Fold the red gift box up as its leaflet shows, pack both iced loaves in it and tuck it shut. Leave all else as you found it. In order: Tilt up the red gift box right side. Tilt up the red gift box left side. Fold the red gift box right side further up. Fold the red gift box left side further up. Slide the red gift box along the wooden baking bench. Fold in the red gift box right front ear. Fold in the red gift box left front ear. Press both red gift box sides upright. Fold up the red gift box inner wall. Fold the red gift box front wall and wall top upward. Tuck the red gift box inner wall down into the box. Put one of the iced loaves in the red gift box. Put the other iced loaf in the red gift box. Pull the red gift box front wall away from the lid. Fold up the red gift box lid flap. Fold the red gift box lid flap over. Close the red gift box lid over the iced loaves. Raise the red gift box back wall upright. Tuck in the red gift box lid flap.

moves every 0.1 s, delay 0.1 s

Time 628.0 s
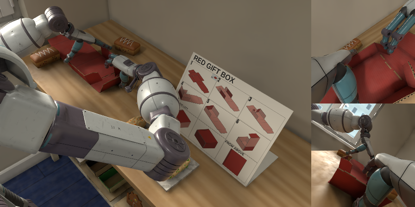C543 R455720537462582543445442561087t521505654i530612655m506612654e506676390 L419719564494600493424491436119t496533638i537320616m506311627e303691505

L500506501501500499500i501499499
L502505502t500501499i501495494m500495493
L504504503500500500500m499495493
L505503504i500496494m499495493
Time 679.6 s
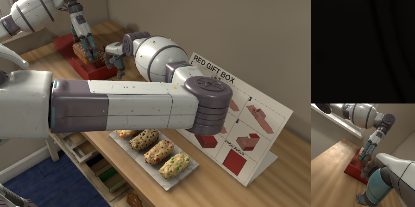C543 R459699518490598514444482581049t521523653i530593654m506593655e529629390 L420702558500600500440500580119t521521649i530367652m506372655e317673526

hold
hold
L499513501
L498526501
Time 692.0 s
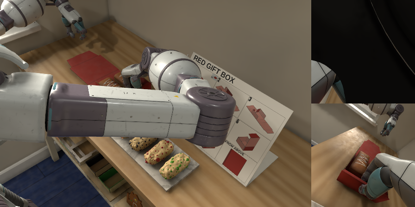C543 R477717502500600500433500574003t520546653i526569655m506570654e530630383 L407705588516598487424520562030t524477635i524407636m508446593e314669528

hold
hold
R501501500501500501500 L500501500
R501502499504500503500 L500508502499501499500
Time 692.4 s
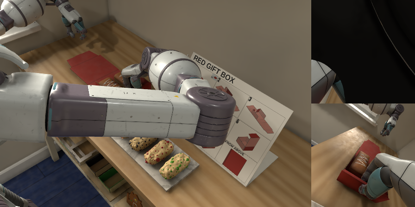C543 R477717502500600500433500574003t520546653i526569655m506570654e530630383 L407704587516598487424520562030t524477635i524407636m508446593e314669528

R502503497507500506500 L500516503
R503504496509499508500i503476490 L500520504499501499500
R504504494510499510500 L500519505499501498500
R505505494511500510500 L500518505498501498500
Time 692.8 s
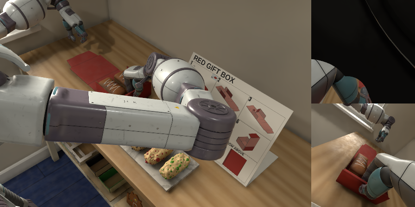C543 R478717502491599510433486573003t519547653i524570655m506571654e530634377 L407711589517597485426523563030t524477635i524407636m508446593e316670528

R506505494511501510500i504474488 L501519504498501498500
R506505494511501509500 L501519504
R505505494510500508500t506529488i502474489m500488494 L501518504499501499500
R502505495506500505500t502528488i496477490m500487493e495514487 L500511503
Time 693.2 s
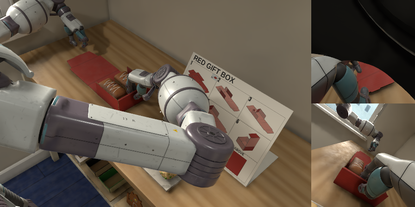C543 R479718501479594525437467570003t524548652i534571656m506572655e528644365 L407719590520596483427526563030t524477635i524407636m508446593e320672528

hold
hold
Ri497475489
L501501500
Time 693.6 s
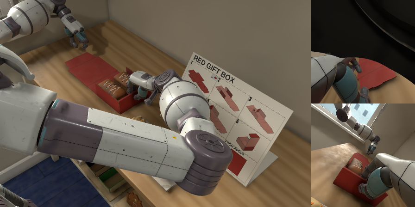C543 R479718500476593528437463569003t522549652i531572656m505573655e527647362 L407721591520596482428527564030t524477635i524407636m508446593e322672528

R501505500t503526489i499473488 L501504497500499499500
R502506501i503471487 L500508495
R501507500i502472488 L499511494500498499500
R500508499i497475489m501485492 L500511493
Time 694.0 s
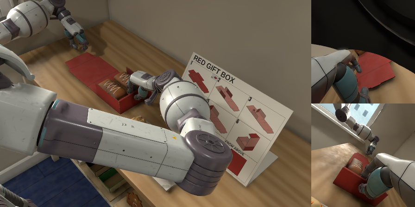C543 R480718500476593529437463569003t522549652i532572656m506573655e526647362 L407723589521596482427528563030t524477635i524407636m508446593e321673527

R501508498i499474488 L499511493499498500500
R502508498 L500510494
Rt502525490i491478491m501484492 L500507497
R500508497 L501502499500500499500
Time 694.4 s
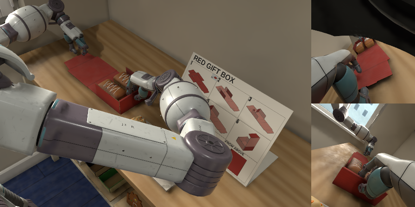C543 R480718500476593529438463569003t524549652i541571656m506574655e526647362 L406727586522596482426529561030t524477635i524407636m508446593e319676524

Rt502528488i490476490m501486494
Ri497473489
hold
hold
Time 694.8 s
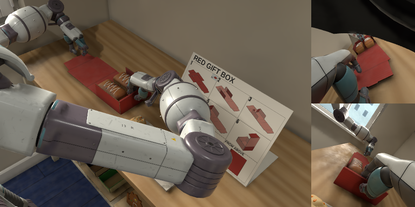C543 R480718499476593529438463569003t522551651i536573656m506576656e526647361 L406727586523596482426529561030t524477635i524407636m508446593e318677524

Rt502526489i490476490
L501500501
R499507499 L502500501
Ri493474489m500483492
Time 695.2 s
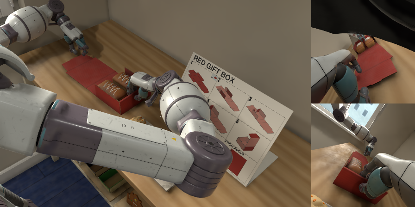C543 R480718499476593529438463569003t521552651i535574656m506576656e526647361 L406727586523596482426529561030t524477635i524407636m508446593e319677524

hold
hold
R501507500503500504500
R502507499507500507500
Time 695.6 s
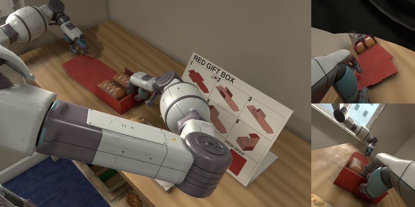C543 R480718499476593529437462568003t520551651i534573656m505576656e526647361 L406727586523596482426529561030t524477635i524407636m508446593e319677524

R503507498509500509500
R504506497509500509500
R504506497510500509500
R503506498509500508500
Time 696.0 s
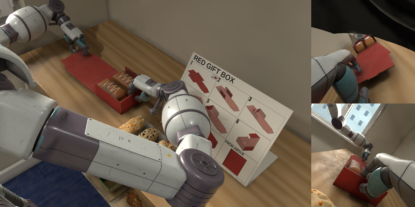C543 R481719498466585539442448563003t520551651i533574656m505576656e522656356 L407727587523596482426529561030t524477635i524407636m508446593e319677524

R501505499506500506500
R500504501
hold
hold
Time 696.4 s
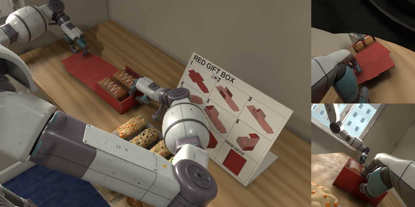C543 R481719498461581544445441560003t520552651i533574656m505576657e518663353 L407727587523596482426529561030t524477635i524407636m508446593e319676524

L500506497499497500500
L501509493499495499500
Rt505524490i496474490 L502508489498496497500
L504504487497498496500
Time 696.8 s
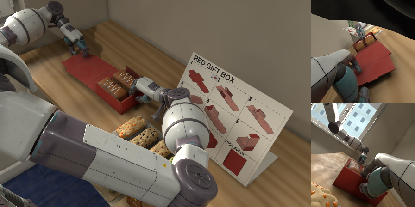C543 R481719498461581544445441560003t520552651i533574656m505576657e518663353 L407729585524595482424530557030t524477635i524407636m508446593e317678522

L506502485
R499504501501499501500 L506502485498500498500
R497502502498499498500e505491506 L504501490i499500500
R496501504493500494500e512480511 L502501496
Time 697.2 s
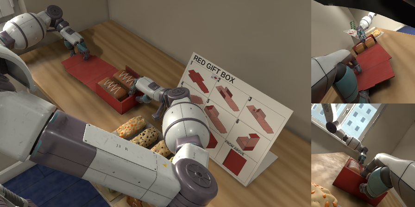C543 R481719498462582543445442560004t521552651i534574657m505576657e518662353 L409730578528594479425535555030t524477635i524407636m508446593e315682518

R495500505490500491500e516472516
R495499505489500490500e516469519
R496498504489499490500e515466522
R496498504488499490500e514466524
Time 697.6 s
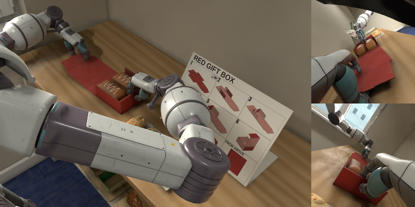C543 R480718499474592530438460568003t520551651i534573656m505576656e525650360 L409730578528594479425535556030t524477635i524407636m508446593e314683518

R496498504488500489500
R497498503489500490500
R498498502493500493500t504527489i495478491m501485493
hold
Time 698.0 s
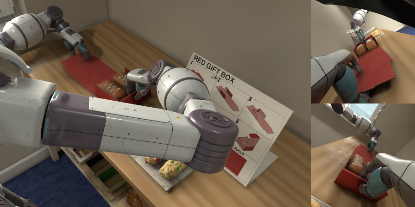C543 R480718500488598515434481572003t520549652i534571656m505574655e530637370 L409730578528594479425535556030t524477635i524407636m508446593e314683518

hold
Rt505529488i498478491m502487494 Lt500500499
hold
hold
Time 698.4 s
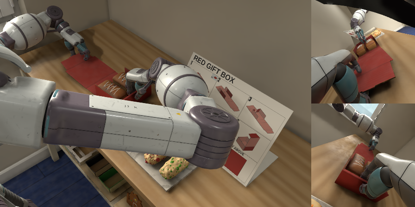C543 R479718500489598514433483573003t519549652i532571656m504574655e530635371 L409730578528594479425535556030t524477634i524407636m508446593e314683518

L499501499
hold
L499501499
hold
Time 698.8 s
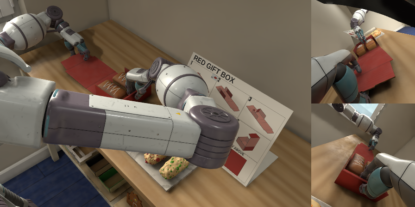C543 R480718500489598514434482573003t519549652i532571656m505574655e530635371 L409730578529594479425535556030t524477634i524407636m508446593e314683518

Lt500501501
hold
Rt502515495i498489496m501493497
Rt500501500i500499500m500499500 Lt501500500
Rt500499500i500501500m500501500
hold
R500500500t500500499i500501499m500501499
Rt500500499
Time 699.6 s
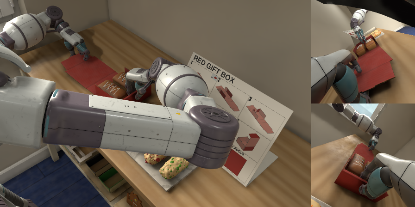C543 R479718500489598514434482573008t519546653i533573656m505575656e530635371 L409730578528594479425535556031t524477635i524407636m508446593e314683518

Rt501496500i500505500m500505500
Rt502491500i499509499m500507499
Rt502489500i498508499m501506499
Rt501493500i498504499m501502499
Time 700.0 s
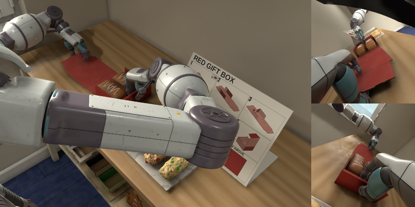C543 R479717500489598514434482573016t520542653i532577656m505580655e530635371 L409730578528594479425535556031t524477635i524407636m508446593e314683518

Rm501499500 Lt500499500
Rt500500501i499499500
hold
hold
hold
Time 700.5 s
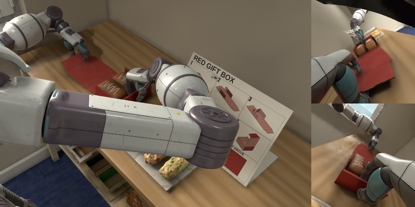C543 R479718500489598514434482573025t521535653i530581655m506581654e530635371 L409730578528594479425535556030t524477635i524407636m508446593e314683518

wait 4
R500501500 Lt499500499
hold
hold
Lt500501500
R500497500
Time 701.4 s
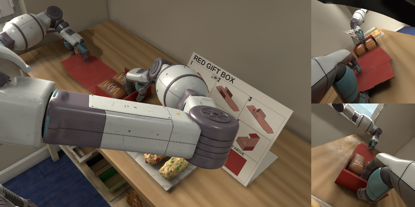C543 R479718500489598514434482573025t521536653i530581655m506581654e530635371 L409730578528594479425535555030t524477634i524407636m508446593e314683517

R500486500
R499475501e504485499
R494469503499502500500 Lt500500501
R487471506497505500500 L499501500
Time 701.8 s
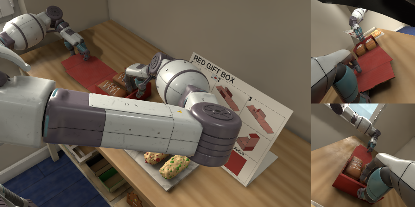C543 R479711500489598514434482573025t521536653i530581655m506581654e531632371 L409730578528594479425535556030t524477634i524407636m508446593e314683518

R477481511495510499500
R468490516493514498500
R462495518493516498500
R461495519493516498500
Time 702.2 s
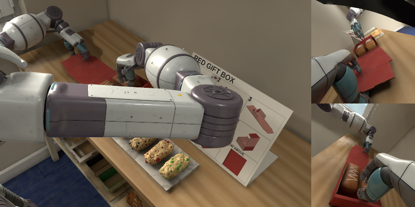C543 R469704505493599508446490583025t521536653i530581655m506581654e532625378 L409730578528594479425535556030t523477635i524407636m508446593e314683517

R461495519493516498500e492501539
R462495519493517498500e490505541
R463495519494517498500e487508542
R462497519494517498500e484510544
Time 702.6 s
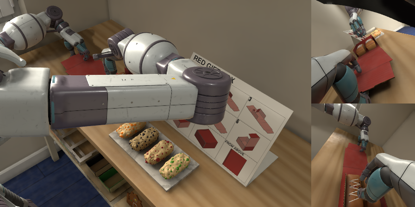C543 R453702512496600498467500594025t521536653i530581655m506581654e529624394 L409730578528594479425535556030t524477635i524407636m508446593e314683517

R462497519493517497500
R462497519493517497500
R463496519493516498500 Lt501501499
R463496519493516498500e473501550
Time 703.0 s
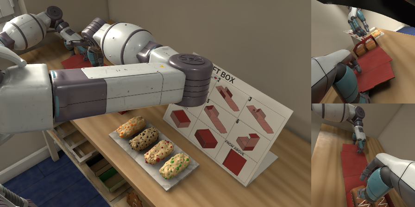C543 R438700520497599489491510599025t521536653i530581655m506581654e522628413 L409730578528594479425535556030t524477635i524407636m508446593e314683517

R463496519493516497500
R465496518493515497500
R477498511495510498500
hold
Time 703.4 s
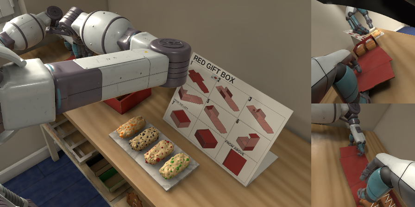C543 R423699527497598480513520597025t521536653i530581655m506581654e510629433 L409730578528594479425535556030t524477634i524407636m508446593e314683517

Lt500500501
hold
hold
hold
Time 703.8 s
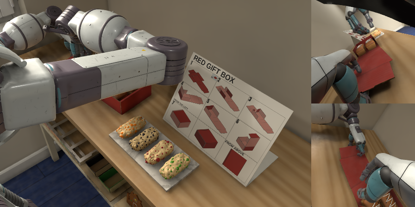C543 R423699527497598480515521597025t521536653i530581655m506581654e507629436 L409730578528594479425535556031t524477635i524407636m508446593e314683517

R499500501
R499500501
hold
hold
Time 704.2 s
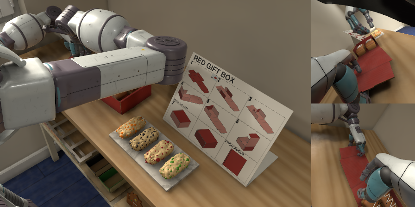C543 R422698527497598479515521597025t521536653i530581655m506581654e507629436 L409730578528594479425535556030t524477635i524407636m508446593e314683517

Ri500501500 Lt499500500
Rt500490502i500513501m500505501
Rt500466501i500540497m499527500
Rt500441492i500562486m499555492
Rt498437481i500561477m500567480
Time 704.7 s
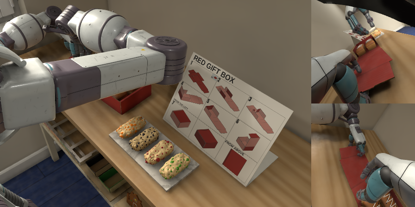C543 R422699527497598479515521597048t521524655i530596655m506589655e507629436 L409730578528594479425535555030t524477635i524407636m508446593e314683517

Rt500452476m501547481
Rt499476483i500519487m501522487
Rt502491492m500511492 Lt500500499
Rt501497496
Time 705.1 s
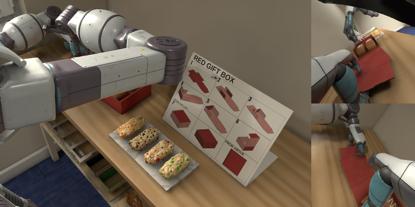C543 R422698527497598479515521597119t520458634i530657633m506654636e507629436 L409730578528594479425535555030t524477635i524407636m508446593e314683517

hold
Lt500501500
R500509500t500505503i500497503m500496503
R500525501i500495505m500495505
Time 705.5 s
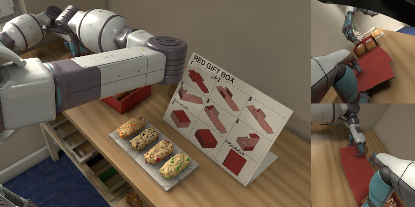C543 R422699527497598479515521597119t521456630i530660631m506660632e507629436 L409730578528594479425535556030t524477634i524407636m508446593e314683517

R500539502t500505504i500495505m500495505e495519498
R500543502t500504506i500494505m500495505e494520498
R501541502t500503505i500495504m500495504e494520497 Lt500500501
R500537501t500503504i500499501m500499501e495520497
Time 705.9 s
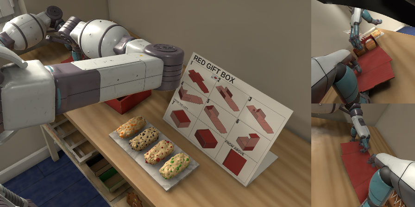C543 R423712528497598479515521597119t521461635i530654636m506654637e505635436 L409730578528594479425535556031t524477634i524407636m508446593e314683517

R500530500t500504501i500497502m500498501e496516497
R500523500t500499499i500499501m500499501e497513497
R501519500t500501501m500499501e497510498
R501517500t500505503i500496502m500498501e497509498
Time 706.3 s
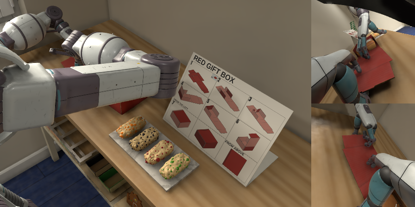C543 R423725528497598479515521597119t521465638i530650639m506651640e503642435 L409730578528594479425535556031t524478635i524407636m508446593e314683517

R500516499t500512507i500492504m500496502e497508499 L500498499t501499499
R500514499498500501500t500510505e498506500 L500493497500499500500
Ri500495502 L501488495499499499500
Ri500497501m500499502 L505483494498499497500
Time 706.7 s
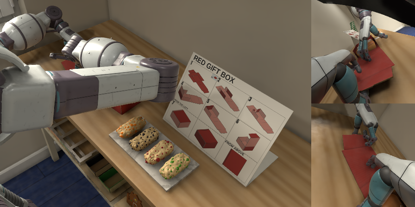C543 R422728529498599484515516598119t522474644i529646641m506648639e503645434 L409729577528594479425535555031t524478635i524407636m508446593e313683517

R501510498t500489494i501505498m500504501 L509480493498500497500
Ri501506497 L511481491498500497500
Rt500491495i501507497m501505501 L514483489t501498499
Ri500502499m501505502 L516488486
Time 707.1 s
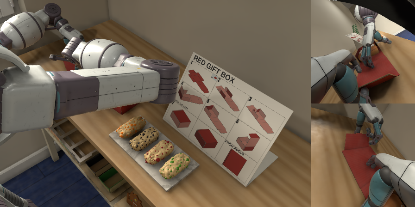C543 R422728529498599486515514598119t521467641i530650640m505649639e503645433 L412722573532592477426539554031t524478635i524407636m508446593e312684516

Ri500499500 L518493485
Ri500498501m501505502 L518498485500500501500t500499499
L517502487501500501500
Rm501506502 L516505488501500502500
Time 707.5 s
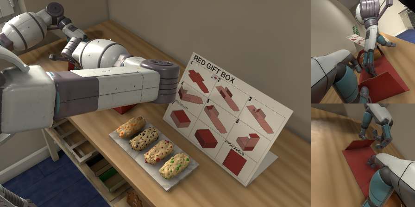C543 R422728529498599486515514598119t521465639i530651639m505649639e503645433 L418718566532592477426539554030t525477635i524407636m508446593e313686514

L514507490501500502500t499500499
L512508491501500502500t499500500e501502498
Rm501506501 L510509493501500501500
Rm501506500 L509510494501500501500i500499501
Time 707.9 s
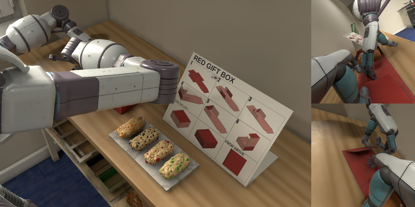C543 R422728528498599486515514598119t521465639i530650639m506650641e503645433 L424720561529593479424536555029t524477634i524408636m508446593e314687513

L507511494501500502500
Rm502506499 L505510495i499495502
Li499494503
Lt500500501i499493503
